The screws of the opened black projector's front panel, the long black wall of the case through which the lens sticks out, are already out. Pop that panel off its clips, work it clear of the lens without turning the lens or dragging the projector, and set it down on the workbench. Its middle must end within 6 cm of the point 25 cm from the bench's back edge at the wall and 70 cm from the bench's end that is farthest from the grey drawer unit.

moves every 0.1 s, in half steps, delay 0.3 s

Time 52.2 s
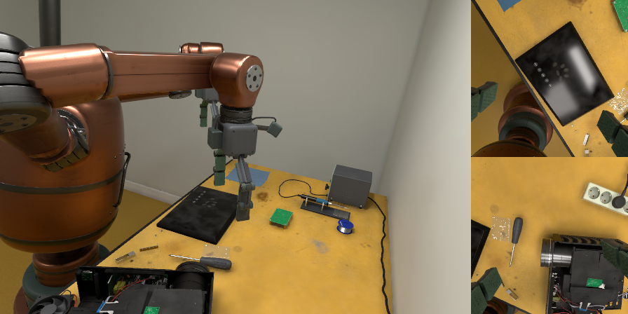C522 R501580393500600500535500406138e427516343 L480579507500600500536500407138e439551577

hold
L500498500
L498494501
Re503498497 L498490501e496486502
L498486501e493478503
R498500501e504492494 L498480501e492472501
Re505492491 L498476501e491470499
Re507490491 L500470500e490466498
Re507490491 L500466500e490460498
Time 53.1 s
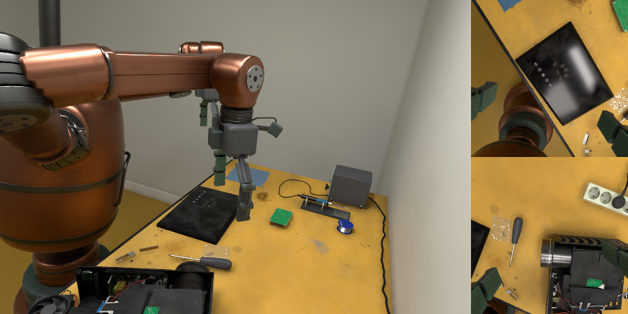C522 R501580393500600500535500406138e427516342 L480578507500600500536500407138e439549577

Re508490488 L499462498e490456496
Re510490487 L498458501e488452497
R500500500e509488485 L498454501e488448497
Re511490485 L498450501e488444497
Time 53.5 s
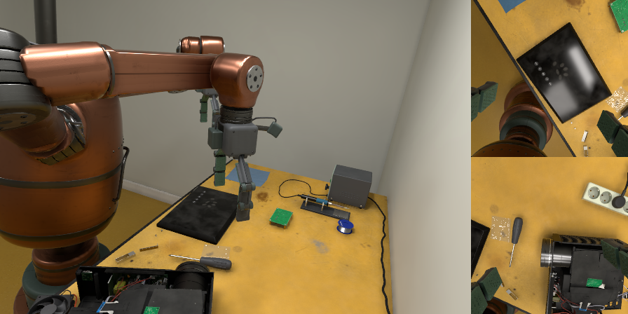C522 R501581393500600500535500406138e428515341 L480574507500600500535500407138e438544577

Re511488485 L498446501e488442497
Re511488485 L500444500e487438495
Re512488486 L500442500e487436495
Re510488487 L500440500e487434495
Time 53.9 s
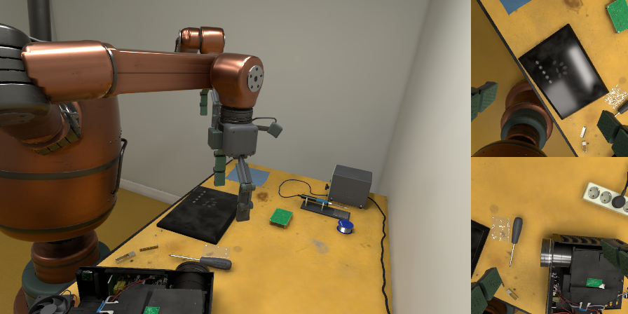C522 R501581393500600500535500406138e430514339 L479567507500600500536500407138e436536576

Re508488488 L498438501e489434494
Re509488490 L498436501e490436496
Re507486491 L498436501e491436495
Re507484491 L500436500e491436495
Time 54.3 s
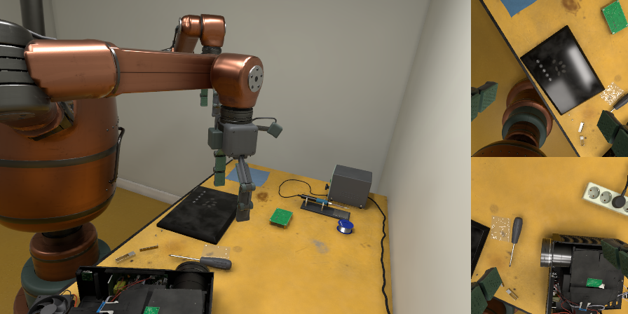C522 R501581393500600500535500406138e431512337 L480558507500600500536500407138e434526576

Re506484493 L500436500e491434495
Re506484493 L500442500e491440495
Re506484493 L500442500e492442497
Re504482494 L501442502e492442497
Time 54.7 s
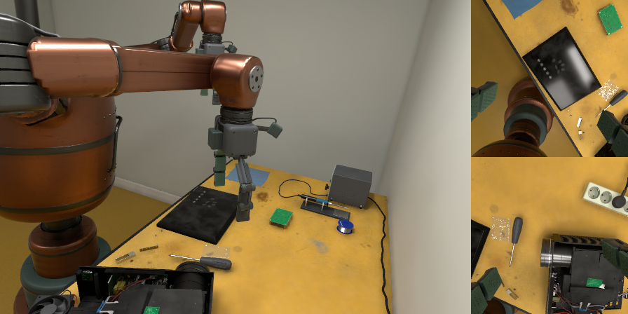C522 R501581393500600500535500406138e433510335 L479548507500600500536500407138e432516575

Re505482496 L500442500e494442496
Re505482496 L498444501e494444496
Re503480497 L498446501e495444498
Re503480497 L498448501e495444498
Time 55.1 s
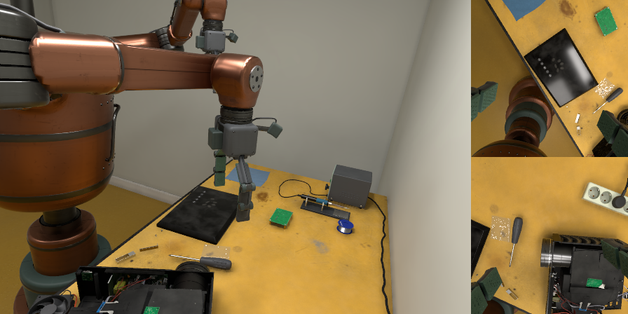C522 R501581393500600500535500406138e434508334 L480539507500600500536500407138e431507574

Re504478498 L498452501e494446501
R498498501e504480498 L500454500e496450500
Re502482499 L501458502e497456499
Re502486499 L501462502e497460499
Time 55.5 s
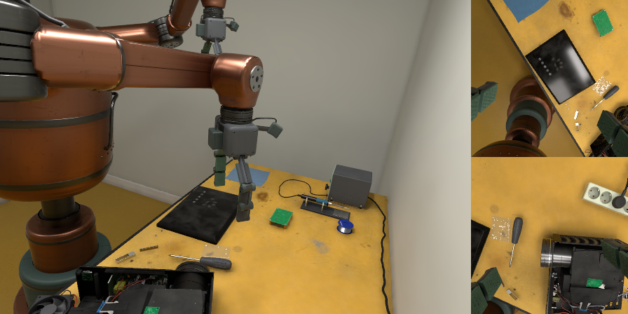C522 R501581393500600500535500406138e435505333 L480531507500600500535500407138e430498573

L501468502e497464499
Re500488500 L500472500e499472498
L498476501e499476498
L498480501
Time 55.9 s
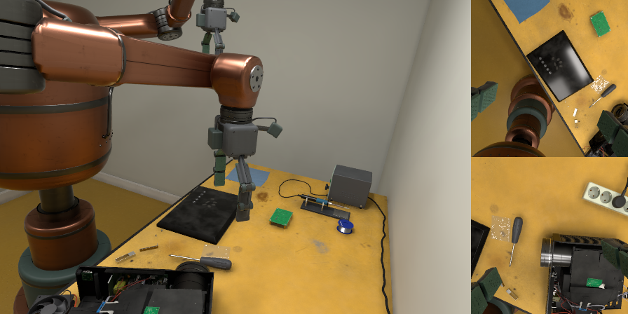C522 R501581393500600500535500406138e435503333 L480524507500600500536500407138e430491573

Re500494500 L498486501e498486501
Le501492497
hold
hold
